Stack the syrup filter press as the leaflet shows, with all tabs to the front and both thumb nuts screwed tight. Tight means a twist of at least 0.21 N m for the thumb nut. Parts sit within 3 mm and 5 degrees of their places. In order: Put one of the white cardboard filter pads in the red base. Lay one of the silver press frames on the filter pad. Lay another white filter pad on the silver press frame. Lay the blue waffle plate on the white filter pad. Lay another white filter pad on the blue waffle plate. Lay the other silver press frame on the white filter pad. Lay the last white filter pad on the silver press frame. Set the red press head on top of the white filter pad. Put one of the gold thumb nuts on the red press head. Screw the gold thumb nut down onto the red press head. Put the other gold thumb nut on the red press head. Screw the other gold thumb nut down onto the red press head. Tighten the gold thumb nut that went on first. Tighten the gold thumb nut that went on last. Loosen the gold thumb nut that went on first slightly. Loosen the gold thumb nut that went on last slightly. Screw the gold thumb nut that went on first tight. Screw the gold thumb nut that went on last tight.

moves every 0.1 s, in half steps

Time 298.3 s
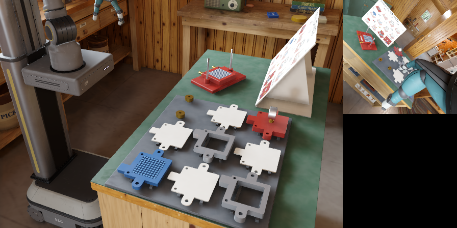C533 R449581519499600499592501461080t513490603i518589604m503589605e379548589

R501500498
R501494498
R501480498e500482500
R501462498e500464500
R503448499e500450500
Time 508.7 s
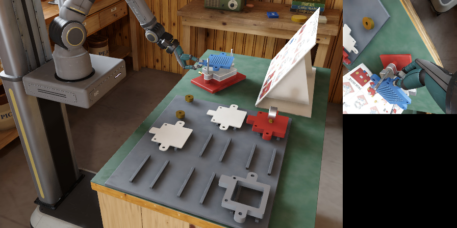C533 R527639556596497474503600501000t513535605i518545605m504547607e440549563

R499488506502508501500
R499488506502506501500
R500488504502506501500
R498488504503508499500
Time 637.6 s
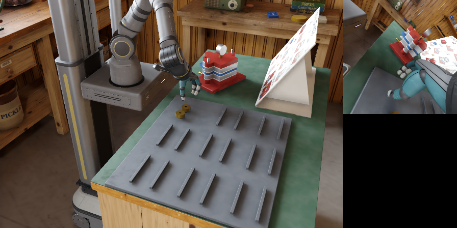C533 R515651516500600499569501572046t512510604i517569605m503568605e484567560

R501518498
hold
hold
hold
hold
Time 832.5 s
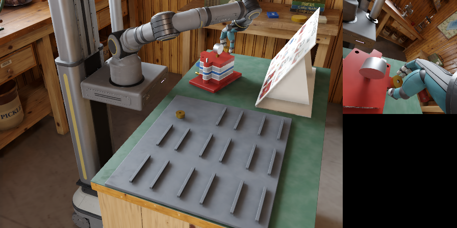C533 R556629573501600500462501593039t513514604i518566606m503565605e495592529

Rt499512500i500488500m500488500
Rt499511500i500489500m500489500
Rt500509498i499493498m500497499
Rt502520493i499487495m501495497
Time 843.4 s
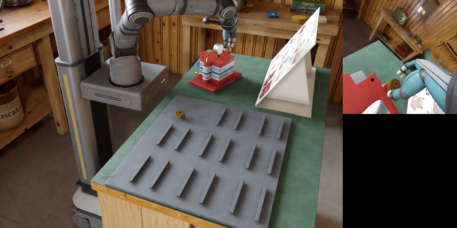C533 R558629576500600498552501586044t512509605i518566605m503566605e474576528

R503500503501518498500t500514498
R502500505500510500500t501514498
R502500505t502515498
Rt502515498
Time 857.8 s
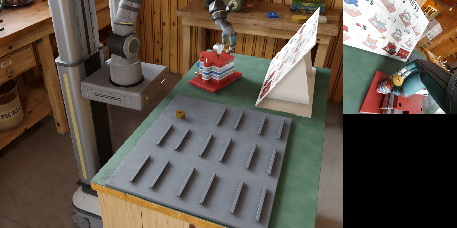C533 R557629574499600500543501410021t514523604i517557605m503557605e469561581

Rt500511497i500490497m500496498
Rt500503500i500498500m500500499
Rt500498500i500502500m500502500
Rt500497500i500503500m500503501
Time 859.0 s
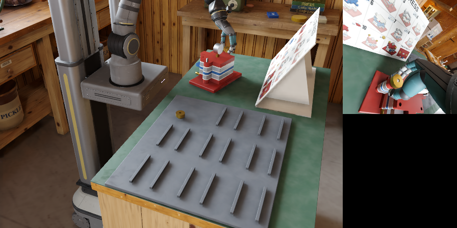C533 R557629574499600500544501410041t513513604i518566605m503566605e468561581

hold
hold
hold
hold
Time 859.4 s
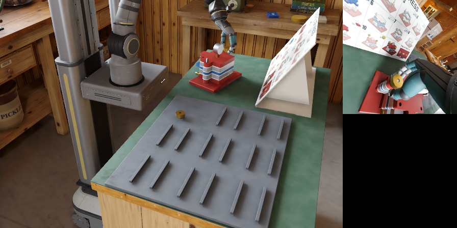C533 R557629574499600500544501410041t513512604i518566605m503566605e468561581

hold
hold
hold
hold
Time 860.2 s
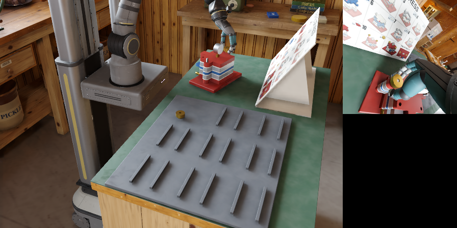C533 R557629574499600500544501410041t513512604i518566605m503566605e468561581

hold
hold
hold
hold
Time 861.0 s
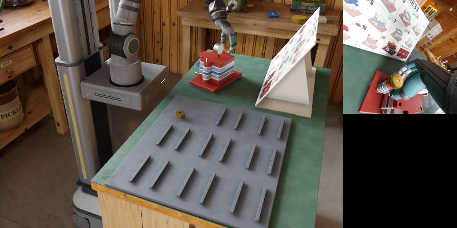C533 R557629574499600500544501410041t513512604i518566605m503566605e468561581

hold
hold
hold
hold
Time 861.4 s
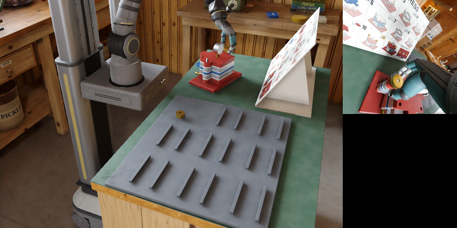C533 R557629574499600500544501410041t513512604i518566605m503566605e468561581

hold
hold
hold
hold
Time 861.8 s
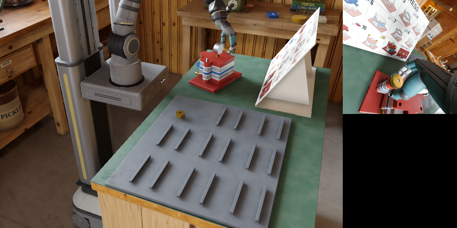C533 R557629574499600500544501410041t513512604i518566605m503566605e468561581

hold
hold
hold
hold
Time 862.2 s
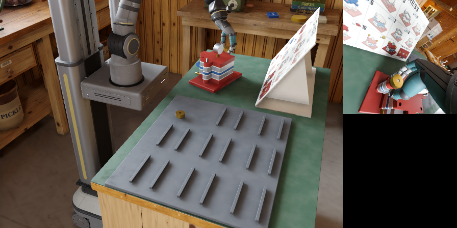C533 R557629574499600500544501410041t513512604i518566605m503566605e468561581

hold
hold
hold
hold
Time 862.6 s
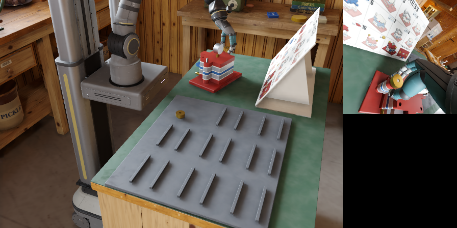C533 R557629574499600500544501410041t513512604i518566605m503566605e468561581

hold
hold
hold
hold
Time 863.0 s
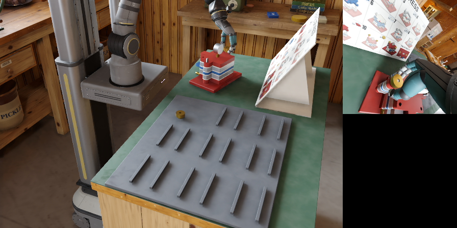C533 R557629574499600500544501410041t513512604i518566605m503566605e468561581

hold
hold
hold
hold
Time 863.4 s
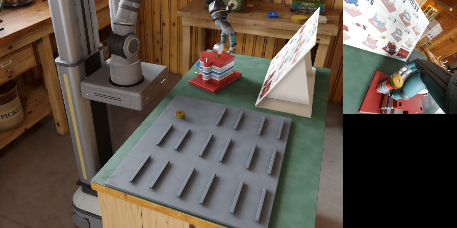C533 R557629574499600500544501410041t513512604i518566605m503566605e468561581

hold
hold
hold
hold
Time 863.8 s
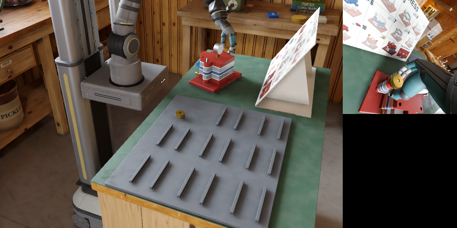C533 R557629574499600500544501410041t513512604i518566605m503566605e468561581

hold
hold
R501486498t500498500i500502500m500502500
R501472498
R501454498i500502500
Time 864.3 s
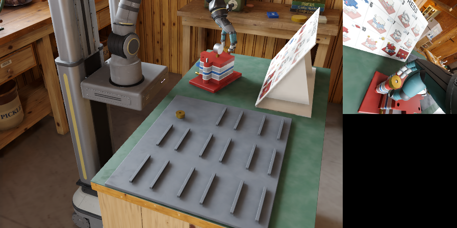C533 R557627574499600500544501410044t513511604i518567605m503568605e468560580

R499444497
R494430493502498501500
R488424484500496500500
R471442457500490500500
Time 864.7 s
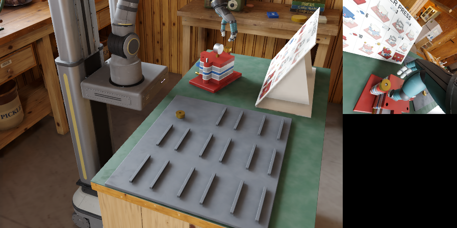C533 R556615572499600500545501411045t513511604i518568605m503568605e465559577

R455468428500484500500
R442490407500480500500e429492397
R439498399500478500500
R442502398500476500500
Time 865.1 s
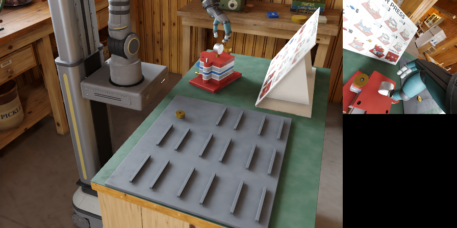C533 R548612560499600500554501416045t513511604i518568605m503568605e454558561

R443502396499476502500
R442502398499476502500e419534410
R439506399499478502500
R442514403500478500500
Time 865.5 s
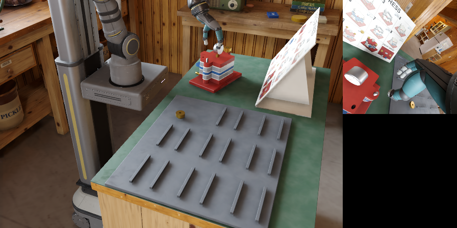C533 R536613540499600500567501425045t513511604i518568605m503568605e440563545

R446522404500478500500e425548441
R450530406499480502500
R450534406499480502500e436554457
R448542405499480502500
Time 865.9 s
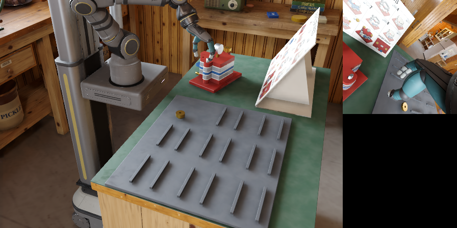C533 R527618524499600500575501434045t513511604i518568605m503568605e427571536

R447548407500480500500
R449552408500482500500e444558473
R451552408500482500500
R452552409500482500500
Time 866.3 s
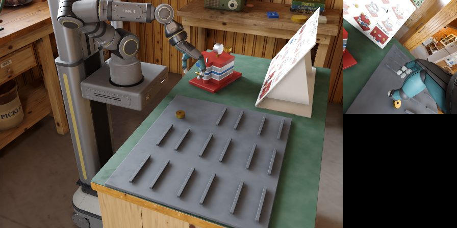C533 R519626510499600500582501442045t513511604i518568605m503568605e417581531

R452552409500482500500e459562480
R453548414499484502500
R458548421499484502500
R468548438499488502500
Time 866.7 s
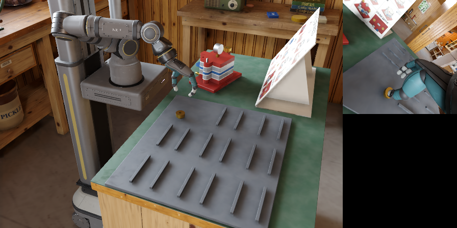C533 R510636494499600500588501452045t513511604i518568605m503568605e411591528

R477552457500492500500e486538487
R488550477
R495546491
R499538497
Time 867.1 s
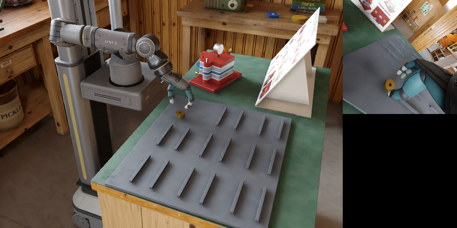C533 R507644490499600500589501455045t513511604i518568605m503568605e409597526

R501530498e503494503
R501520498
hold
hold
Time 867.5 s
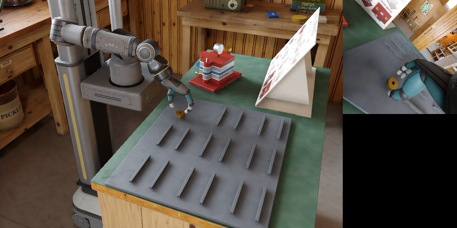C533 R507647490499600500589501454045t513511604i518568605m503568605e409596527

hold
R503502499
R504508500
R504514500
R504518500
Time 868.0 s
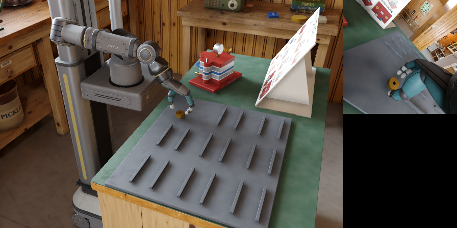C533 R507649490499600500589501454045t513511604i518568605m503568605e409596527

R503520499
R504520500
R504518500
R503514499
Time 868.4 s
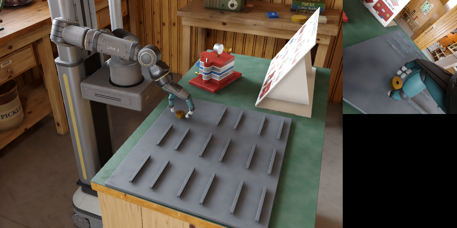C533 R508652490499600500589501454045t513511604i518568605m503568605e410596526

hold
R501504498
hold
hold
hold
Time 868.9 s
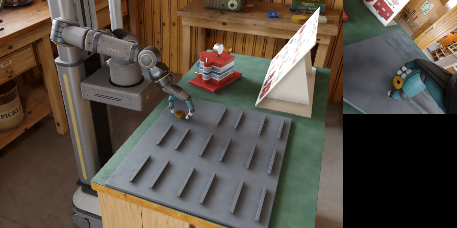C533 R508653490499600500589501454045t513511604i518568605m503568605e410596526

Rt500503500i500497500m500497500
Rt500509500i500492500m500492500
Rt500512500i500488500m500488500
Rt500511500i500488500m500488500
Rt500502500i500497500m500499500
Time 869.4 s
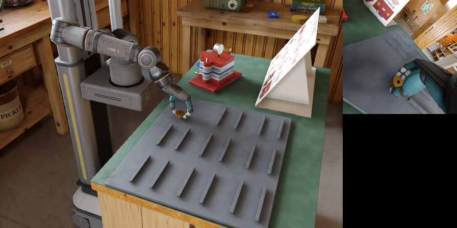C533 R508653490499600500589501454026t513520604i518558606m503558606e410596526

Rt500503499i500499499m500500499
Rt501510497i500495498m501499498
Rt501516496i499491497m501496498
Rm500495498
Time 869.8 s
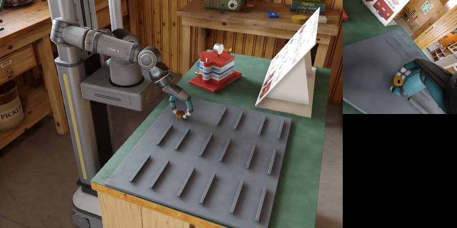C533 R508653490499600500589501454024t513522604i518558605m504559605e410596526

Rt501515496i499489497m500493498
hold
hold
R502492501
R502482501
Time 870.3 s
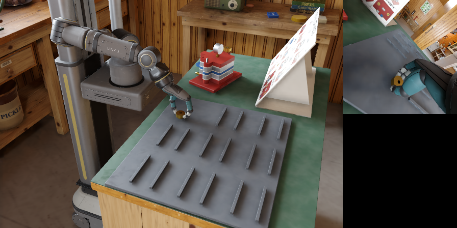C533 R508653490499600500589501454023t513522604i517557605m503558605e410596526

R500466500
R500454500
R500442504500498500500
R502434510e498494505
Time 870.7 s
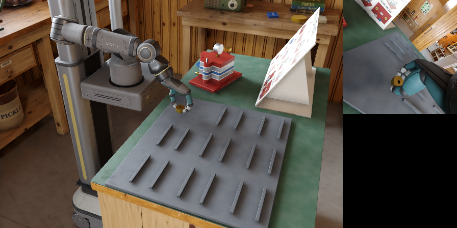C533 R508646490499600500589501455023t513522604i517557605m503558605e410595527

R512434527500494500500
R524438550500490500500
R535446574500486500500
R540452588500484500500e515482500
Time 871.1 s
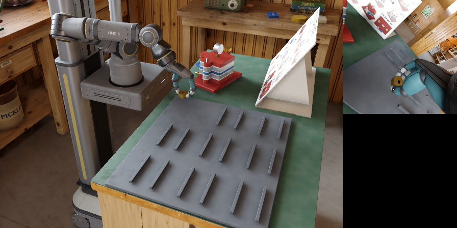C533 R511635497499600499591501459023t513522604i517557605m503558605e410592528

R540456592500484500500
R543458591500482500500
R542458593502482501500e528478491
R542458593502482501500
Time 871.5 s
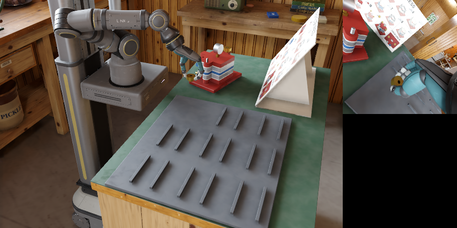C533 R517629511499600499594501467023t513522604i517557605m503558605e414588528

R542458593502484501500e535476489
R541460590500484500500
R539464589500484500500
R535468585500484500500e540476494
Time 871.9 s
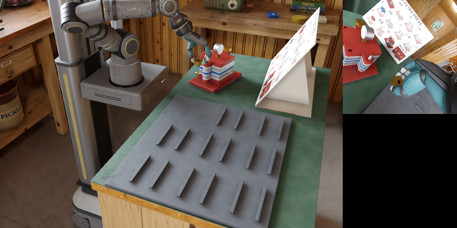C533 R524622527498600499597501476023t513522604i517557605m503558605e421583526

R531474579500486500500
R526482570503486499500
R523492558503488499500
R519500546503490499500
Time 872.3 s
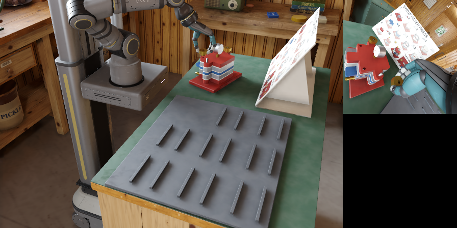C533 R530617542499600499599501486023t513522604i517557605m503558605e427580526

R517504536500492500500
R518508530500494500500e521492498
R515508526500494500500
R512506523
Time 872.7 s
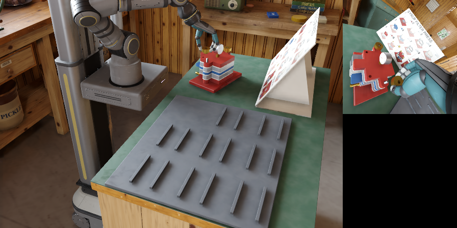C533 R533619547499600499599501490023t513522604i517557605m503558605e430578526

R507504514
hold
R502500501
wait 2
R503504499
